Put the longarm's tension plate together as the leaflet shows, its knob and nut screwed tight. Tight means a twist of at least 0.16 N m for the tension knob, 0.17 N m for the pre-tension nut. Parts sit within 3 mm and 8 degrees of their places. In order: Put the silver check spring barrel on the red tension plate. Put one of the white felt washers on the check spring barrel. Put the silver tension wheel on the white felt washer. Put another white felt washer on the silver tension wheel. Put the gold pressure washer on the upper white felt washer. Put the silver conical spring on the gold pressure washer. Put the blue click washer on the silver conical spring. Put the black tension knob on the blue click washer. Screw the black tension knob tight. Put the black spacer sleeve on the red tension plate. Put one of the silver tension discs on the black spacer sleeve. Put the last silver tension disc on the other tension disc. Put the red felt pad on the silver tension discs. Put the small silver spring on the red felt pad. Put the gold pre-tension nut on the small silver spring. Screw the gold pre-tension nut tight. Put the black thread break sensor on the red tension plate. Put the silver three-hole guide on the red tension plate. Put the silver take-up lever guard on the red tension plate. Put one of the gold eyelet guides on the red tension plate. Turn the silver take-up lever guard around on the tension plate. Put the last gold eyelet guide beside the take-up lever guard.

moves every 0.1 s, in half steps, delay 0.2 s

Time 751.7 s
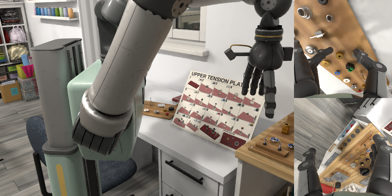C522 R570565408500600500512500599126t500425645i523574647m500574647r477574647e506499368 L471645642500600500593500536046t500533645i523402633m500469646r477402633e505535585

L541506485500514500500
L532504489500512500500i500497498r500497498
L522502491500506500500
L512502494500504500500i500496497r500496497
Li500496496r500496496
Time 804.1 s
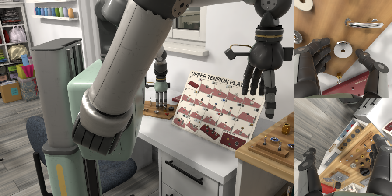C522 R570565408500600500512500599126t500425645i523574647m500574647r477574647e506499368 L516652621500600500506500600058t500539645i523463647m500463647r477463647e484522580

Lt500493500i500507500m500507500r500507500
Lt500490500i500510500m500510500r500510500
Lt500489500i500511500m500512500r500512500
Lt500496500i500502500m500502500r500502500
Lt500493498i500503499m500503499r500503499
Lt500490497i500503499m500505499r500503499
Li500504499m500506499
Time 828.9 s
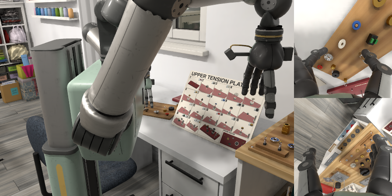C522 R570565408500600500512500599126t500425645i523574647m500574647r477574647e506500369 L493642606500600500488500599076t500553645i523398629m500459643r477398630e434539574

Lt500491491m500510496
Lt500491489m500510499
Lt500491488m500510500
Lt500490492m500505500
Lt500492496m500505500
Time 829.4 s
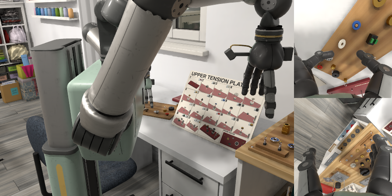C522 R570565408500600500512500599126t500425645i523574647m500574647r477574647e506500369 L493642606500600500488500599046t500539637i523398629m500475631r477398630e434539574

Lt500493499
Lt500494500
Lt500493500
hold
Lt500495500
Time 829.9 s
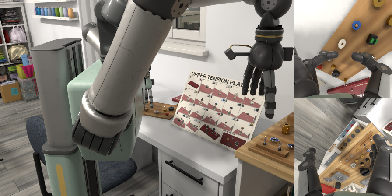C522 R570565408500600500512500599126t500425645i523574647m500574647r477574647e506500369 L493642606500600500488500599026t500527629i523398629m500483631r477398630e434539574

Lt500496500
Lt500500499m500502499
Lt500499498i500504503m500505497r500502502
Lt500501500i500499500m500500499r500500499
Lt500498501m500498501
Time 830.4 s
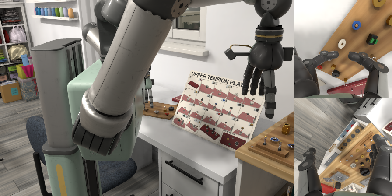C522 R570565408500600500512500599126t500425645i523574647m500574647r477574647e506500369 L493642606500600500488500599019t500521629i523398629m500484630r477398630e434539574

Lt500498501i500498499r500498498
Lr500498498
hold
hold
hold
Lr500497498
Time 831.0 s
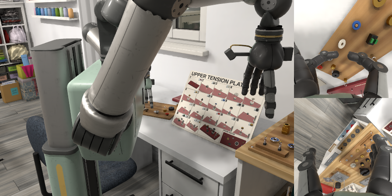C522 R570565408500600500512500599126t500425645i523574647m500574647r477574647e506500369 L493642606500600500488500599018t500519629i523398630m500483631r477402633e434539574

hold
Lr500496496
hold
L498500498r500498498
L498502498498500498500
L498504500496500498500
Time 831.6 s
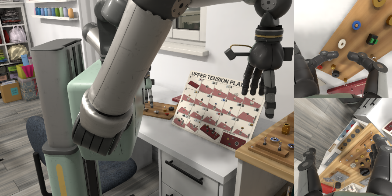C522 R570565408500600500512500599126t500425645i523574647m500574647r477574647e506500369 L493642606500600500488500599018t500519629i523398630m500483631r477398630e434539574

L498506500
L498506498498500500500
L498506498498500500500
L498506500498500500500
L498506500498500500500
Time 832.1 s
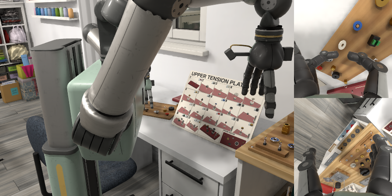C522 R570565408500600500512500599126t500425645i523574647m500574647r477574647e506500369 L493644606500600498488502599018t500519629i523398630m500483631r477398629e434540575

L498506498498500500500
L500508498498500498500
L500506500496500498500
L498506500
L498506500498500500500
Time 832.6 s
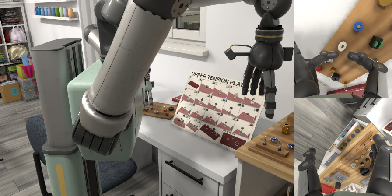C522 R570565408500600500512500599126t500425645i523574647m500574647r477574647e506500369 L493647606501600495488505599018t500519629i523398630m500483631r477398629e435541576

L498504500
L498502498498500500500
hold
L498500498
hold
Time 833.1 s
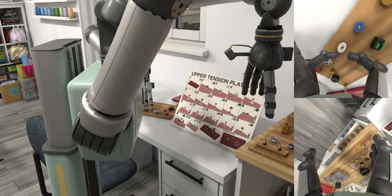C522 R570565408500600500512500599126t500425645i523574647m500574647r477574647e506500369 L493648606501600493488507599018t500519629i523398630m500483631r477398629e436542577

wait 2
L498502500
L500506500
L498508500
L498510498
L498508498
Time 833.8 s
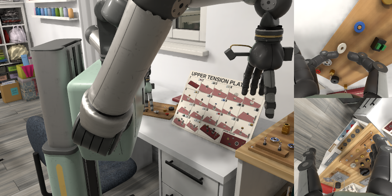C522 R570565408500600500512500599126t500425645i523574647m500574647r477574647e506500369 L493649606501600493488507599018t500519629i523398630m500483631r477398629e436543577

L498506498
L498504498e496510504
L498504498
L498504498
hold
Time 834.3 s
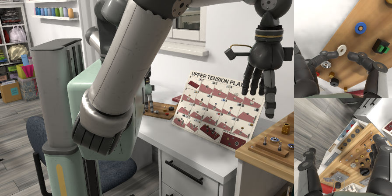C522 R570565408500600500512500599126t500425645i523574647m500574647r477574647e506499368 L493652606501600493488507599018t500519629i523398630m500483631r477398629e436544578

L498500496
L498500496
hold
hold
L500498498
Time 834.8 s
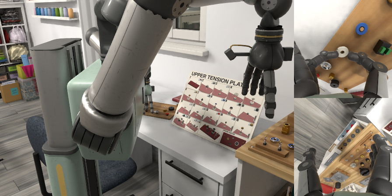C522 R570565408500600500512500599126t500425645i523574647m500574647r477574647e506499368 L493653606501600493488507599018t500519629i523398630m500483631r477398629e436545579

hold
hold
L496500500
hold
hold
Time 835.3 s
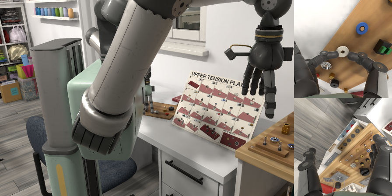C522 R570565408500600500512500599126t500425645i523574647m500574647r477574647e506499368 L493653606501600493488507599018t500519629i523398630m500483631r477398629e436545579

hold
L500498498
L500498496
hold
L498498494
hold
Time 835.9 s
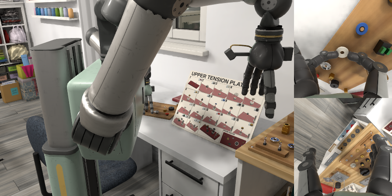C522 R570565408500600500512500599126t500425645i523574647m500574647r477574647e506499368 L493653606501600493488507599018t500519629i523398630m500483631r477398629e436545579

L500500494
L500500494
hold
L498500496
hold
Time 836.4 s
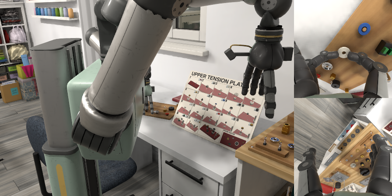C522 R570565408500600500512500599126t500425645i523574647m500574647r477574647e506499368 L493653605501600493488507599017t500519629i523398630m500484630r477398629e436545579

hold
hold
L498494500t500502500m500498500
L498490502
L498488504496500498500
L498488504490500498500
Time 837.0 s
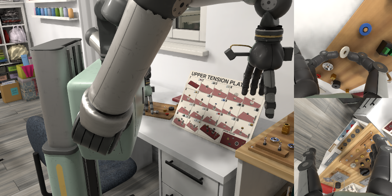C522 R570565408500600500512500599126t500425645i523574647m500574647r477574647e506499368 L493653604501600493488507599019t500519629i523398630m500483631r477398629e436545578

L496490506488500498500
L498492506490500498500
L498496504
L498500504498500500500
L498504502
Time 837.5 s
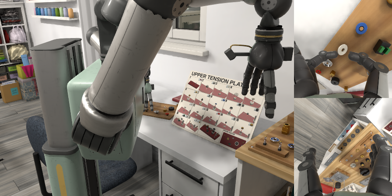C522 R570565408500600500512500599126t500425645i523574647m500574647r477574647e506499368 L493650606502599485488515598022t500520629i523398630m500481631r477398629e437544579

L498506498
L498504496
L500504496
L500504498
L498504498
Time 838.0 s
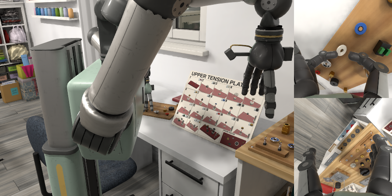C522 R570565408500600500512500599126t500425645i523574647m500574647r477574647e506499368 L493652606502599484488516598022t500521629i523398630m500481631r477398629e438545580

L498504498
L498504498
hold
hold
L498498498
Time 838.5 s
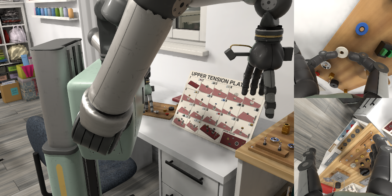C522 R570565408500600500512500599126t500425645i523574647m500574647r477574647e506499368 L493653606502599484488516598022t500521629i523398630m500481631r477398629e438546580

hold
hold
hold
L498498496
hold
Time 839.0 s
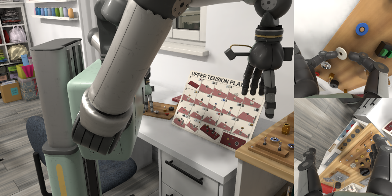C522 R570565408500600500512500599126t500425645i523574647m500574647r477574647e506499368 L493653606502599484488516598022t500521629i523398630m500481631r477398629e438546580

L498498496
hold
L500498496
hold
L498498496
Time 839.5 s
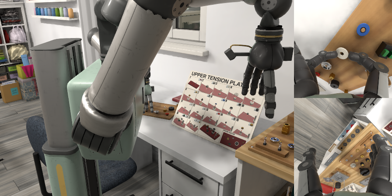C522 R570565408500600500512500599126t500425645i523574647m500574647r477574647e506499368 L493653606502599484488516598022t500521629i523398630m500481631r477398629e438546580

hold
hold
hold
hold
L500498498
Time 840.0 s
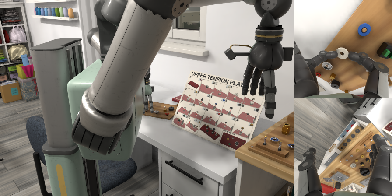C522 R570565408500600500512500599126t500425645i523574647m500574647r477574647e506499368 L493653605502599484488516598022t500521629i523398630m500481631r477398629e438546580

L500498496
L498498494
hold
hold
hold
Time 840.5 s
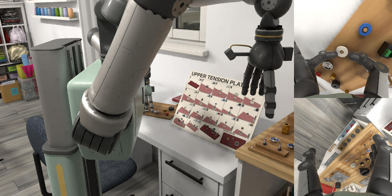C522 R570565408500600500512500599126t500425645i523574647m500574647r477574647e506499368 L493653605502599484488516598022t500521629i523398630m500481631r477398629e438545580

L500500498t500503500m500497500
Lt500506500m500494500
L498498498t500509501m500491500
hold
Lt500505500m500496500
hold
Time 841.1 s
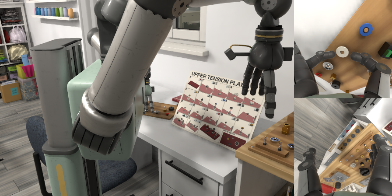C522 R570565408500600500512500599126t500425645i523574647m500574647r477574647e506499368 L493654604502599484488516598035t500526629i523398630m500474631r477398629e438546580

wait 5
L500498498
L500498496502500500500
L498498496504500500500
L498498498504500500500
L498500500504500500500
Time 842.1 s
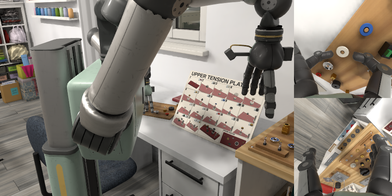C522 R570565408500600500512500599126t500425645i523574647m500574647r477574647e506499368 L494654604502599485488515598041t500530629i523398630m500472631r477398629e438545580

L498500498506500500500
L498498496506500500500
L500498496506500500500
L500498498508500502500
L498500498508500502500
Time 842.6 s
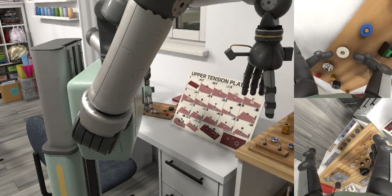C522 R570565408500600500512500599126t500425645i523574647m500574647r477574647e506499368 L493654604502599489488511599041t500530629i523398630m500472631r477398629e436545579

L498500496506500500500
L498500498506500500500
L498498498506500502500
L500498498506500502500
L500498496506500500500
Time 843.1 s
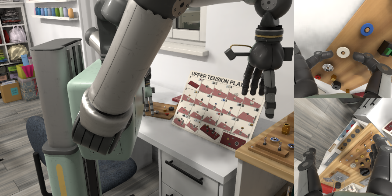C522 R570565408500600500512500599126t500425645i523574647m500574647r477574647e506499368 L494654604501600496488504599041t500530629i523398630m500472631r477398629e435545578

L498500496
L498500496502500500500
L498502498
L498504500
hold
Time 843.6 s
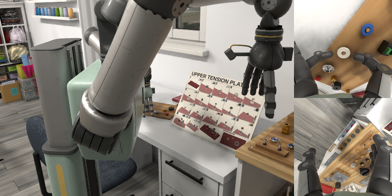C522 R570565408500600500512500599126t500425645i523574647m500574647r477574647e506499368 L494654603500600500488500599041t500530629i523398630m500472631r477398629e435544578

hold
hold
Lt500495500m500504500
Lt500493500m500507500
Lt500494500m500510500
Lm500505500
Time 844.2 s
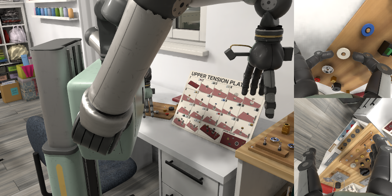C522 R570565408500600500512500599126t500425645i523574647m500574647r477574647e506499368 L494655604500600500488500599037t500528629i523398630m500474631r477398629e435545578

Lt500498500m500505500
Lt500498500
Lt500497500
Lt500500499m500502499
Lt500499498i500502501m500505497r500504504
Li500505504m500506497r500506505
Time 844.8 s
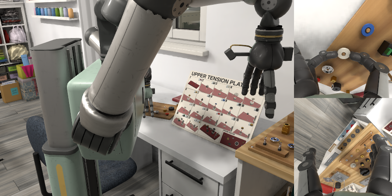C522 R570565408500600500512500599126t500425645i523574647m500574647r477574647e506499368 L494655604500600500488500599024t500523630i523398630m500482631r477398629e435545578

Lt500497499i500507505m500506498r500506505
Li500504503r500506505
Li500502501r500506505
Lr500507505
Li500499499r500503502
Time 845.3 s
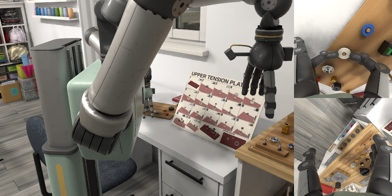C522 R570565408500600500512500599126t500425645i523574647m500574647r477574647e506499368 L494655603500600500488500599022t500523629i523409639m500483630r477404635e435545578

Lr500501501
Lr500502501
hold
hold
Lr500503502
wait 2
L498498500
L498496500
L500494500
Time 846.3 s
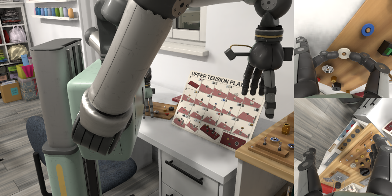C522 R570565408500600500512500599126t500425645i523574647m500574647r477574647e506499368 L494655604500600500488500599022t500523629i523413641m500483630r477414641e435545578

L500490498e496504498
L498486498
L498488498
L498490498
hold
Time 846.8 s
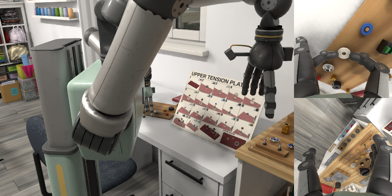C522 R570565408500600500512500599126t500425645i523574647m500574647r477574647e506499368 L494653604500600500488500599022t500522629i523413641m500483631r477414642e435545577

L498496498
hold
hold
L498490500
L498480500
L498468498
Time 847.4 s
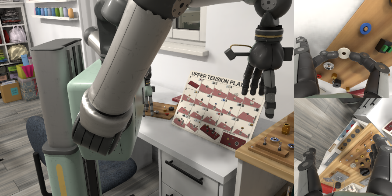C522 R570565408500600500512500599126t500425645i523574647m500574647r477574647e506499368 L494652604500600500488500599022t500522629i523413641m500483631r477414642e434544577

L500458498
L506450500
L514446504
L534454513
L557466520
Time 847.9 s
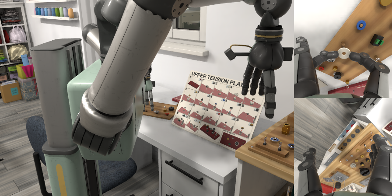C522 R570565408500600500512500599126t500425645i523574647m500574647r477574647e506499368 L494643604500600500488500599022t500522629i523413642m500483631r477414642e434540574

L573478526
L579482527
L583484529e577492535
L581484529e579492529
L581484527e583490523
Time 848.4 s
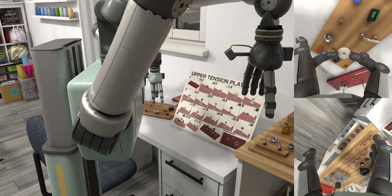C522 R570565408500600500512500599126t500425645i523574647m500574647r477574647e506499368 L510635610500600500488500599022t500522629i523413642m500483631r477414642e446538581

L581486525e583490519
L581486525e583498519
L583488525e584498513
L583490521e586500509
L587492517e590498503
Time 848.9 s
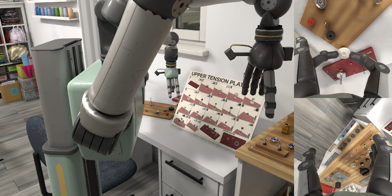C522 R570565408500600500512500599126t500425645i523574647m500574647r477574647e506499368 L533631617500600499488501599022t500522629i523413642m500483631r477414642e469535588

L586494511e588504501
L584496509e588514499
L582494507t500496499m500507497
L582496505
L576500505
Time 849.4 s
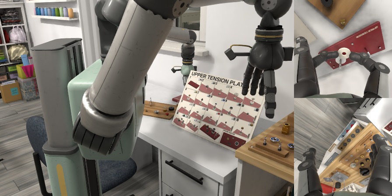C522 R570565408500600500512500599126t500425645i523574647m500574647r477574647e506499368 L557629622500600499488500599022t500522629i523413642m500483631r477414642e493536588

L564506504
L538516501
L514526500
L500526498
L498518498
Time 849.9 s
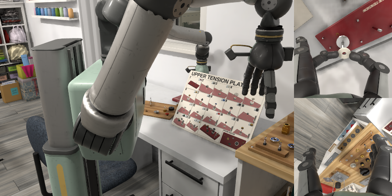C522 R570565408500600500512500599126t500425645i523574647m500574647r477574647e506499368 L576631623499600500488500599021t500522629i523413642m500484631r477414642e513539584

L498508496
L498502496
hold
hold
L496498498
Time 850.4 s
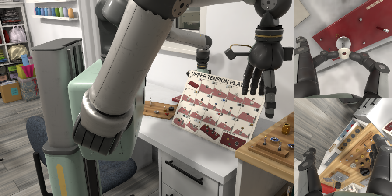C522 R570565408500600500512500599126t500425645i523574647m500574647r477574647e506499368 L576636623500600500488500599021t500522629i523413642m500484631r477414642e514542585

L496498496
L498502494
L498506494
L496510496
L496512498
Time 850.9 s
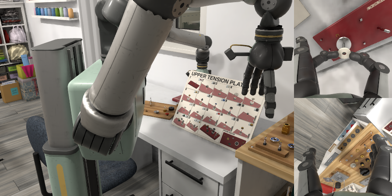C522 R570565408500600500512500599126t500425645i523574647m500574647r477574647e506499368 L576637622500600500488500599021t500522629i523413642m500484631r477414642e513542585

L496518498
L496524498
L496520498
L496518498
L496518498
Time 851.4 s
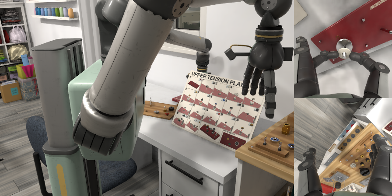C522 R570565408500600500512500599126t500425645i523574647m500574647r477574647e506499368 L576641622500600500488500599021t500523629i523413642m500484631r477414642e513544586

L494516500
L494510498
L494506498
L496506498
hold
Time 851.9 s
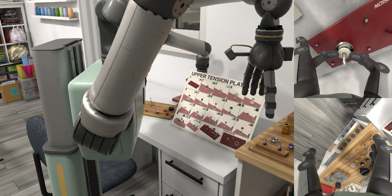C522 R570565408500600500512500599126t500425645i523574647m500574647r477574647e506499368 L576646622500600500488500599021t500522629i523413642m500484631r477414642e514546587

hold
hold
Lt500498499i500498499m500503498
Lt500499500i500499500m500501500
Lt500501500m500499500
hold
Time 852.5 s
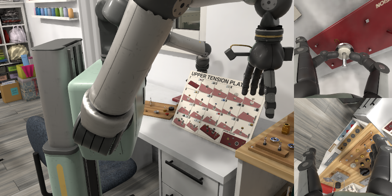C522 R570565408500600500512500599126t500425645i523574647m500574647r477574647e506499368 L576647622500600500488500599021t500522629i523413642m500484631r477414642e514547587

Lt500502500i500501501m500498500
Lt500502500i500499499m500497500r500498499
Lt500505500i500492494m500493500r500491494
Lt500507500i500489492m500491499r500488491
Lt500505500i500490493r500489492
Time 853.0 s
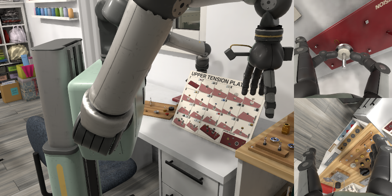C522 R570565408500600500512500599126t500425645i523574647m500574647r477574647e506499368 L576647622500600500488500599026t500524629i523414642m500481631r477412641e514547587

Lt500502500i500488490m500496500r500492494
Li500493494r500495495
Li500493494
Li500493494r500497497
Li500496496r500498498
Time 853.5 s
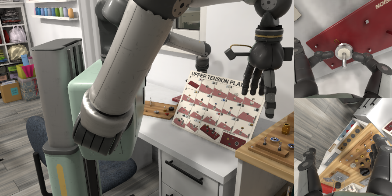C522 R570565408500600500512500599126t500425645i523574647m500574647r477574647e506499368 L576647622500600500488500599039t500529629i523403634m500473631r477400632e514547587

Li500498498
hold
hold
Lr500498498e506492494
Le512476486
Le517468479
